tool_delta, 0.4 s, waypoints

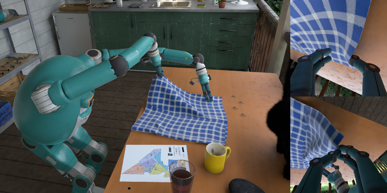R 65 618 1298, 26 95 17, -13 -14 98, 0, tips 0 -2 144, 12 9 147, -12 1 145. L 344 757 1256, 28 86 -42, 29 34 90, 35, tips 0 26 145, 12 -26 146, -12 -26 147. Camera 783, -2 50 86, 100 4 0

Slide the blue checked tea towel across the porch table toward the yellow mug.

R500500500500500500501t500509495i500487494m500494497 L499503500500500500465t500473490i500523493m500523493
